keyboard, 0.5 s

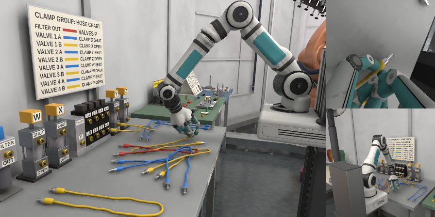R 133 362 1092, 48 84 26, 67 -17 -72, 12, tips 0 -16 143, -20 7 93, 12 16 147, -1 6 145, 12 4 124. Base. Camera 393, 0 22 98, 100 -1 0

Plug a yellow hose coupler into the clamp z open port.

> f10 x12
